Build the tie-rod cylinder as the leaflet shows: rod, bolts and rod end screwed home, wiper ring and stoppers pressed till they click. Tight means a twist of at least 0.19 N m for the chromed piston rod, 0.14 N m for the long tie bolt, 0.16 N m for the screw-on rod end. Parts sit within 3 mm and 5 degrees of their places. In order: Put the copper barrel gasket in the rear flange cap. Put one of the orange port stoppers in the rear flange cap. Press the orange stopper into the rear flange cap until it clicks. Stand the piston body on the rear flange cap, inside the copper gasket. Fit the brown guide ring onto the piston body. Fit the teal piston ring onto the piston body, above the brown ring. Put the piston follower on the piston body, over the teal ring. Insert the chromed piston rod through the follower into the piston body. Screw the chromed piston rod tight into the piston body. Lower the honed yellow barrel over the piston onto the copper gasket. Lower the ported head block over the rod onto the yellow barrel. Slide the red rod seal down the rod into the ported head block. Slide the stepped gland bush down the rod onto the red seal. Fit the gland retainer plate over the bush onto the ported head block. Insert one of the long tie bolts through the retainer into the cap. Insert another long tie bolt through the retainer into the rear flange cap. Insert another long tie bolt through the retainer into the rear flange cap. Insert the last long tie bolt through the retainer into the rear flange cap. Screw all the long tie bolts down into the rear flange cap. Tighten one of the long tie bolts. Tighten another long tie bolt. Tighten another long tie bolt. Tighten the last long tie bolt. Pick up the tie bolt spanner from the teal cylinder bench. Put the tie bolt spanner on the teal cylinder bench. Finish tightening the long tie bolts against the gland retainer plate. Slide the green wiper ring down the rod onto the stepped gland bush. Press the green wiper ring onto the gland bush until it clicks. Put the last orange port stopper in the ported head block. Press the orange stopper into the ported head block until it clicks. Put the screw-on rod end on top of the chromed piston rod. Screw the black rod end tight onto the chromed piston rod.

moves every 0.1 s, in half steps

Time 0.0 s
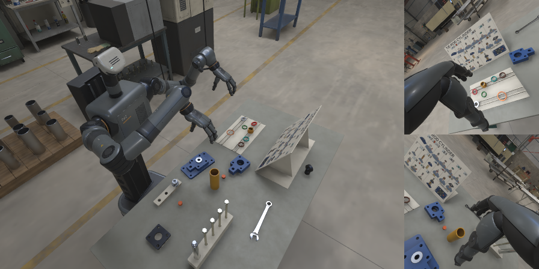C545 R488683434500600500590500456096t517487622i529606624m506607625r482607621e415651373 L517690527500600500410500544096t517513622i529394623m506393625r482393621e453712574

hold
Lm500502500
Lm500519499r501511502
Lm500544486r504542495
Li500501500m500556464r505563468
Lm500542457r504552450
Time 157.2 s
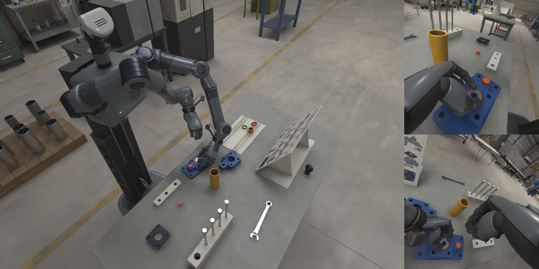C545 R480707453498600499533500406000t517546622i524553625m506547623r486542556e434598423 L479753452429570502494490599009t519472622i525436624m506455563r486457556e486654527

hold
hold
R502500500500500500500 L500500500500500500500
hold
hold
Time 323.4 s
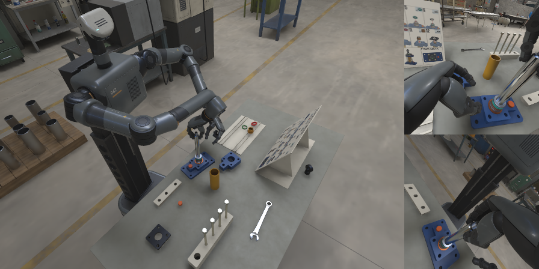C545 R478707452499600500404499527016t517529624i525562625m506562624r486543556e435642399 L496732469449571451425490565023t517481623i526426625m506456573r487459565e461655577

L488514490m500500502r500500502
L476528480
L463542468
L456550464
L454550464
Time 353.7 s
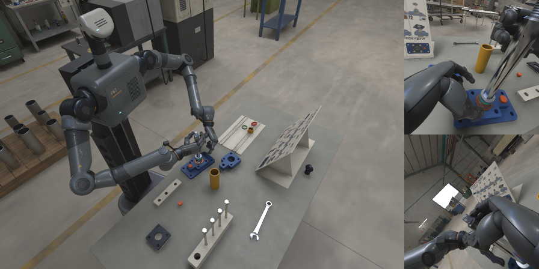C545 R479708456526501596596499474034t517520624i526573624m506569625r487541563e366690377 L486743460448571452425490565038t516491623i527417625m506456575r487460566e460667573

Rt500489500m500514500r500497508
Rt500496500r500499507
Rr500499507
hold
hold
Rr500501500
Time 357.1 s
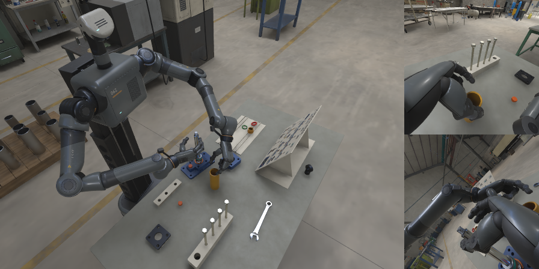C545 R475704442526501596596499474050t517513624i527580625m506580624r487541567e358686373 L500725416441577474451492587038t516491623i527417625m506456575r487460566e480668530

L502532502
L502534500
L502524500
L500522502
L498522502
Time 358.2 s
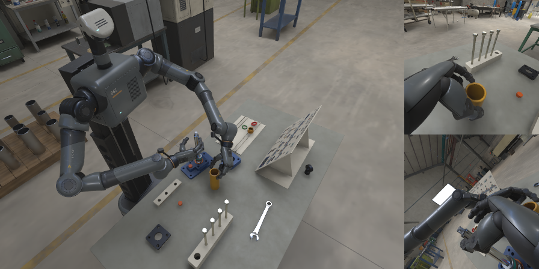C545 R475704442526501596596499474050t517513624i527580625m506580624r487541567e358686373 L500735416441577474451492587038t516491623i527417625m506456575r487460566e478672527

Lt501498500i500503500
L500502500t501495500i500505500
hold
L500502500i500505500
L500502500t500497500i500505500
L500504500t500497500i500499500
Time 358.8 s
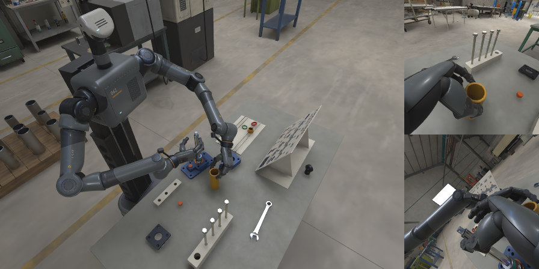C545 R475704442526501596596499474050t517513624i527580625m506580624r487541567e358686373 L500736416441577474451492587030t517486623i526423625m506456575r487460566e478672527

L500504500t500496500i500499500
Lt500501500i500501500
Lt500492500i499510499m500500499r500500499
Lt501484498i499519497m500500497r500500497
Lt501477495i498524494
R499500496 L498496500m500500497r500500497
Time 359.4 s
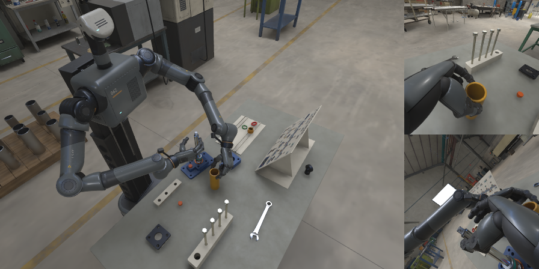C545 R475704442526501596596499474050t517513624i527580625m506580624r487541567e358686373 L500736416441577474451492587027t517484624i526424625m506456573r487460565e478673526

R490502478 L498472500500502500500t502475494i498525493m500500497r500500497
R479506455 L500444500t504476495m500500497
R469506433 L501410496m500500497r500500497e520460519
R461508416 L502388498500502500500t508476495m500500497r500500497e522452520
R458510410 L500380498498504500500e521452516
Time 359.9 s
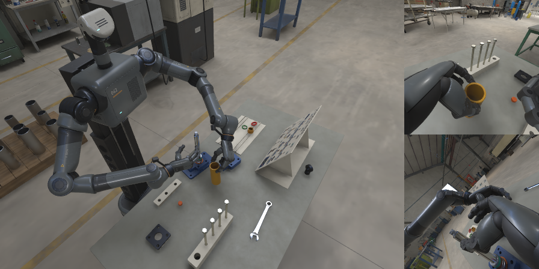C545 R469706428526501596596499474050t517513624i527580625m506580624r487541567e349685374 L501720416441577475452492588026t513483623i526425625m506456568r487460560e481666530

R459510414e455506521 L500386500498504500500m500500497r500499498e519454513
R468508431e465512527 L500390500500504500500e516454509
R476506452 L500388502500506502500e515456503
R487502476 L497388507m500499498r500499499e512458508
L492392514500504500500e509456517
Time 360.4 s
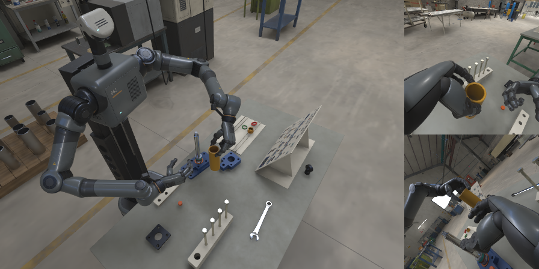C545 R462708411526501596596499474050t517513624i527580625m506580624r487541567e341685377 L500690416440577477456492589026t515483623i526425625m506456565r487459558e485654533

L483396528500506500500e506456529
L477402541e502458540
L468414557500506502500e496464552
L461430571500506502500e488468565
R498500500 L455450582500506502500
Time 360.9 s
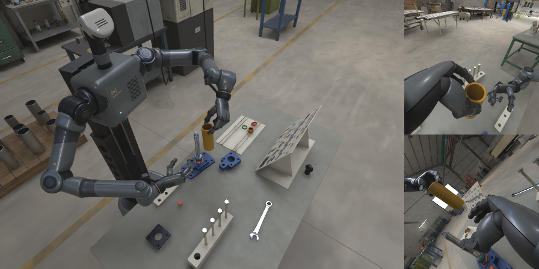C545 R462708411526500597597499474050t517513624i527580625m506580624r487541567e341686378 L493667429439577480460492591027t515483623i526425625m506455564r487458557e485643546

L452464589500506502500t508475495r500499499
L451480593500506502500
L452494589
L466516564500504502500
L481530536500504502500
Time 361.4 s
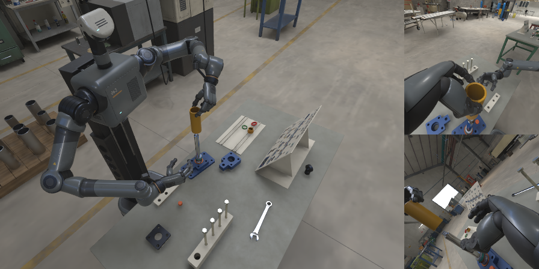C545 R462708412526501597597499474050t517513624i527580625m506580624r487541567e341686377 L480664451439577482463492593027t517483624i526425625m506455564r486457556e474637567

L494522513
L500508502
hold
hold
hold
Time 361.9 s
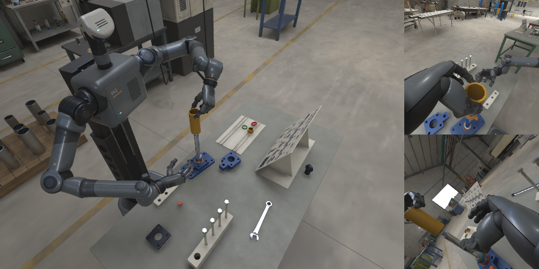C545 R462708411526501597597499474050t517513624i527580625m506580624r487541567e341686377 L479667452438576483464491593027t517483624i526425625m506455564r486457556e473638569

hold
hold
L500496500t504475494
R498498502
hold
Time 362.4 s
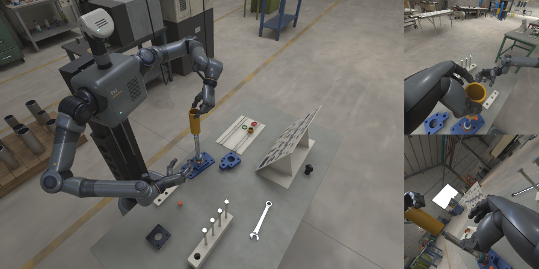C545 R462708411526501597597499474050t517513624i527580625m506580624r487541567e341686377 L479667452438576483464491593027t516483624i526425625m506455564r486457556e473638569

hold
hold
L499502506
L500508508
L499506506
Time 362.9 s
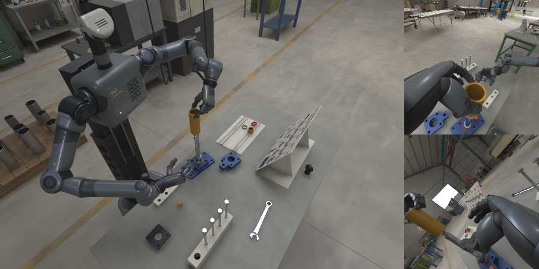C545 R462708411526501597597499474050t517513624i527580625m506580624r487541567e341686377 L479669453438576483464491593027t516483623i526425625m506455564r486457556e472638570

L500502502
L500504500
L500508500
L498516500e498502502
L498526502t507475494e498500502
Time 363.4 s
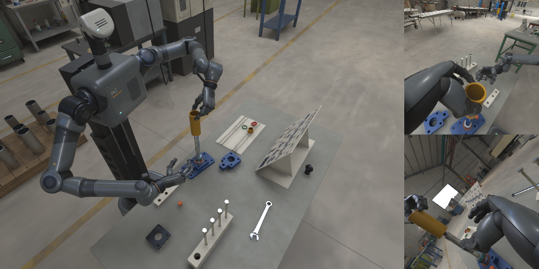C545 R462708411526501597597499474050t517513624i527580625m506580624r487541567e341685378 L479671454438576483464491593027t516483623i526425625m506455564r486457556e472638570

L498542502
L500558502
L500574500
L500586500
L500590502
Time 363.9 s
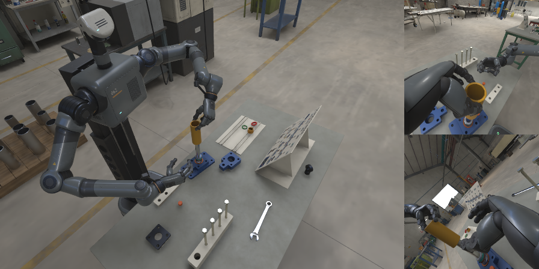C545 R462708411526501597597499474050t517513624i527580625m506580624r487541567e341686377 L479690454437576483464491593027t517483624i526425625m506455564r486457556e471645570

L498590502
L498584502
L498572502
L500552502
L500532500e501510494
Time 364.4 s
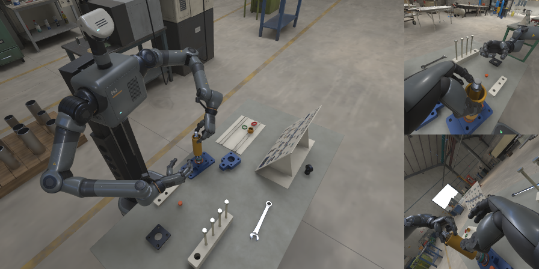C545 R462708411526501597597499474050t517513624i527580625m506580624r487541567e341686377 L479711454437576483464491593027t517483624i526425625m506455564r486457556e470656568

L498514500e503498495
Le500498500
hold
hold
L501500496499500496500
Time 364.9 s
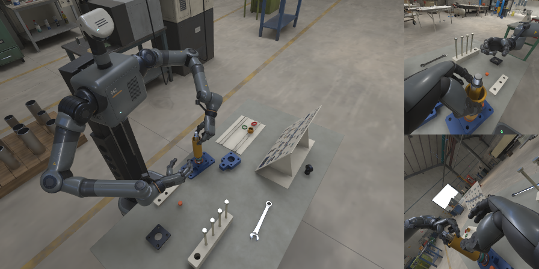C545 R462708411526501597597499474050t517513624i527580625m506580624r487541567e341685378 L479714454438576483464491593027t517483624i526425625m506455564r486457556e470656567

L501504494
L499504496500500498500
L500502498
L500502500
L500504500
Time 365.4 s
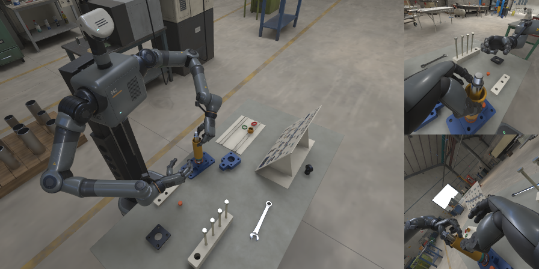C545 R462708411526501597597499474050t517513624i527580625m506580624r487541567e341685378 L479716453439577483464492593027t517483624i526425625m506455564r486457556e470657566

L498506500
L498504500
hold
hold
hold
L500504502
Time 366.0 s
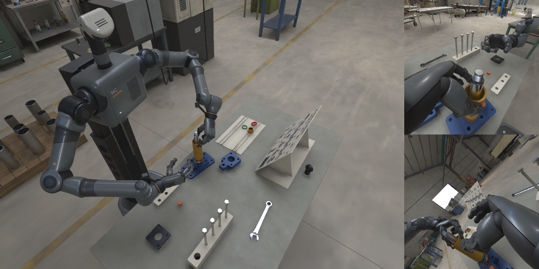C545 R462708411526501597597499474050t517513624i527580625m506580624r487541567e341685378 L479718453439577483464492593027t517483624i526425625m506455564r486457556e470658566

L500516502
L500526502t505476494
L500528500
L498524500
L500516500
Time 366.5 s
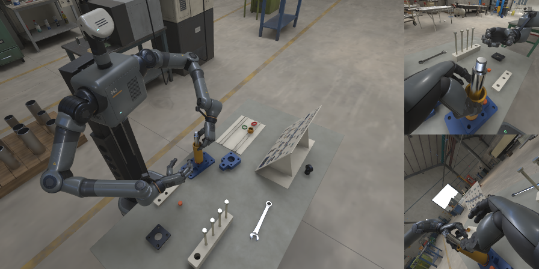C545 R462708411526501597597499474050t517513624i527580625m506580624r487541567e341685378 L479725453439577483464492593027t517483623i526425625m506455564r486457556e470661565

L500508500
L498504500
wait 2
L500500502
hold
L498502500t503481497i498519496
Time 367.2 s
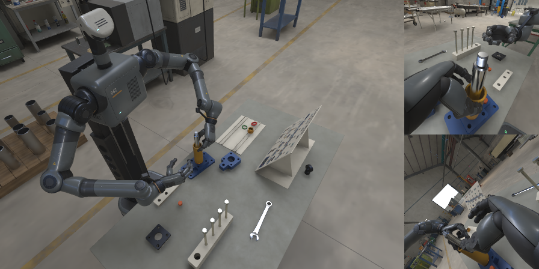C545 R462708411526501597597499474050t517513624i527580625m506580624r487541567e341685378 L479726453439577483464493593027t518483623i526425625m506455564r486457556e469662565

R501494494492498500500 Lt501494499i499507499
R502488489482494500500 L500500502t500501500i500499500
R503484483473492499500 Lt500501500i500499500
R502480479469490498500 L504496501t500502500i500499500
R502478479465490499500 L518478507t500502500i500498500
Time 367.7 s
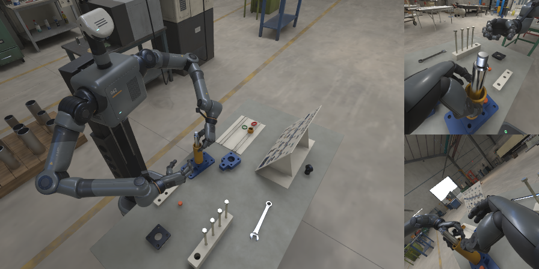C545 R462705408521518596598494480050t517513624i527580625m506580624r487541567e342679371 L479726453439577483464492593030t517485623i526422625m506455564r486457556e470662565

R502478481465490499500 L533456514500502498500t500506500i500495500m500500502r500501502
R503478483465490499500 L545440522500506498500t500508500i501492500m500501505r500501505
R504478481465490499500 L549432523500512498500t500506500i501494500m500502507r500501505
R504480481465488499500 L538442515500524498500i500497500m500501508r500501505
R502480481465488499500 L522458508499532496500r500501505
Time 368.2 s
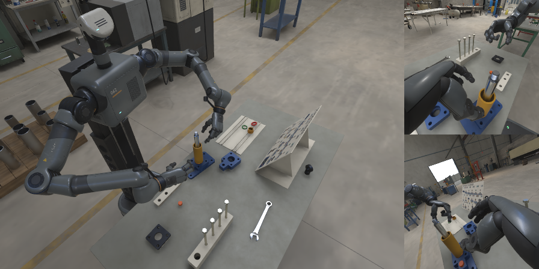C545 R463700403512549587599487493050t517513624i527580625m506580624r487541567e346666362 L490711458439579488473494596041t517493623i527415625m506457571r487458561e472656565

R502478481465490499500e512446475 L511468504499536496500m500499504r500501505e523494469
R502480481467490498500e512448477 L507474503497536496500t500499500
R503478483465490499500 L505478503497536494500m500500501
R503480483465490499500 L505478503499536494500
R503480483465488499500 L505480503499536494500
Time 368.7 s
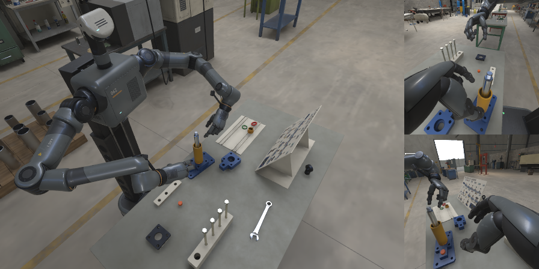C545 R463696397506574567599486508050t517513624i527580625m506580624r487541567e349653357 L492704460443582507507496600041t517492623i527415625m506456575r487459566e477656556

R503480483465488499500 L502480502499536494500
R503480483465490499500 L502480500497536494500
R501480484465490499500 L500482502497536496500
R501480484465490499500 L501482504497536496500
R501480485465490499500 L500482502497536496500
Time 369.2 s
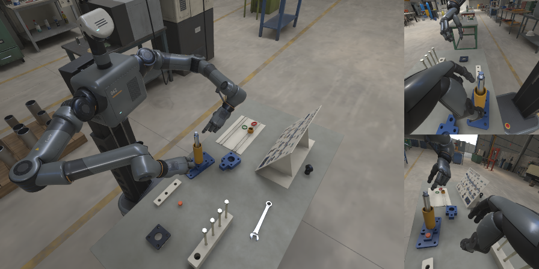C545 R464691391501592540597489522050t517513624i527580625m506580624r487541567e352644355 L493699461452585523540498592040t517492623i527415625m506456575r487459566e481656546

R503482485467488498500 L500482502497536496500
R503482485467488498500 L498484502497536496500
R501484484465490499500 L498484502495536497500e510488469
R501484485465490499500 L498484502495536497500
R502486487471492499500 L499486504495536497500
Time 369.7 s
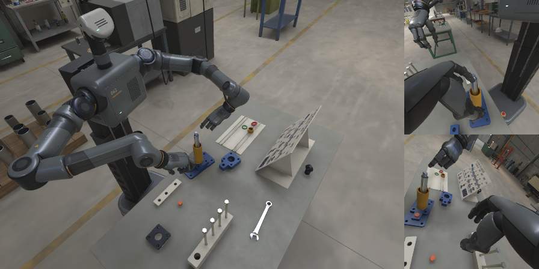C545 R464687386500599512594496533050t517513624i527580625m506580624r487541567e354640354 L494695462463587533566500575040t517492623i527415625m506456575r487459566e485653538

R501490494482494500500 L497486505496536499500
R499494496490496500500 L499486504496536499500e508480476
R500498498 L498486502494536499500e510470478
L498486502493536497500e509466482
L497486505496536499500e507468482
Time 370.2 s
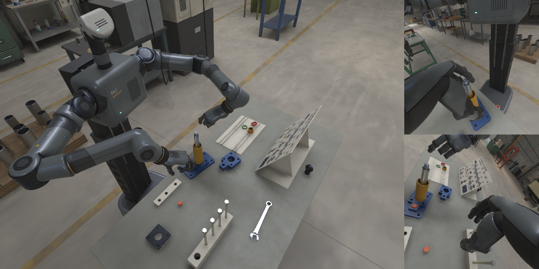C545 R465685384500600499593500537050t517513624i527580625m506580624r487541567e356639353 L494692464479590538589502546040t517492623i527415625m506456575r487459566e487648531

L497486505496536499500e505468485
L497488505494534499500e506466487
L497488505494534499500e505468485
L497488505494536499500e504468487
L497488505494536499500e503470485
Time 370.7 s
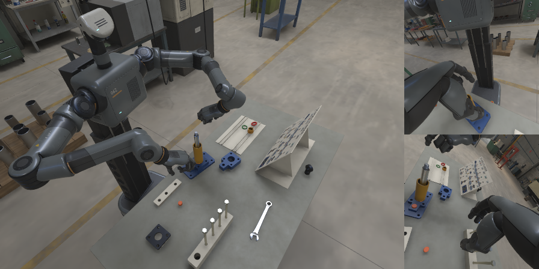C545 R465685384500600499593500537050t517513624i527580625m506580624r487541567e356639353 L493688465492592538599503513040t517492623i527415625m506456575r487459566e488639527

L497488507494536501500e502470489
L497488507494536501500e502466491
L497488505494536499500e502468489
L497488505494536499500e500470492
L495490505494534501500e499468494
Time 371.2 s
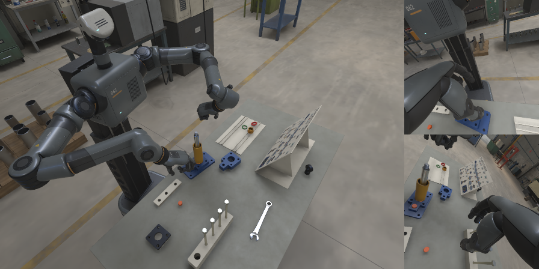C545 R465685384500600499593500537050t517513624i527580625m506580624r487541567e356639353 L493685466505594533598502479040t517492623i527415625m506456575r487459566e489631524

L497488507494534501500e499466494
L497488507494536501500e497466496
L497488507494536501500e497464494
L497490507494534501500e495462497
L497492505496528499500e495466497
